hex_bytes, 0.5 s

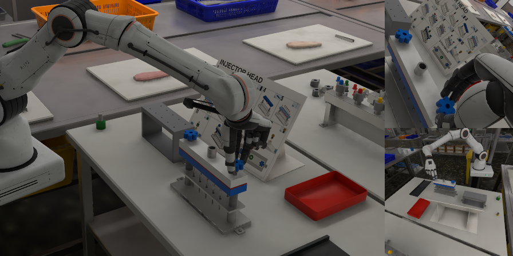R 143 755 1266, 0 100 2, 40 -2 92, 32, tips 23 39 177, 34 92 178, 8 93 178, -14 61 79, -31 60 72. Base. Camera 1811, 2 46 89, 100 -4 0

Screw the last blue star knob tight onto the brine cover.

7FA80F860800800800E147F68067FE7FA81280C7FF804808800800800800800800800800800
